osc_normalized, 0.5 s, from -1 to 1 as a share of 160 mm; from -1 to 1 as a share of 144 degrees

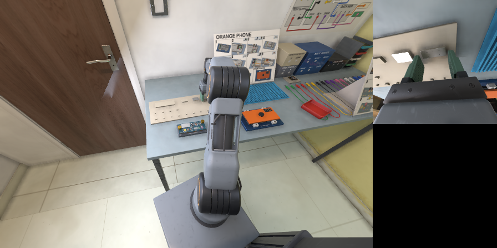R 509 -265 29, 0 0 -100, -24 -97 0, 55. Base. Head -27 51. Camera 8 131 545, 56 -29 -77, -46 -89 0

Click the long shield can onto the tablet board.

[-0.001, -0.002, -0.015, 0.000, 0.000, 0.000, 0.07, 0.000, 0.000, 0.000, 0.000, 0.000]
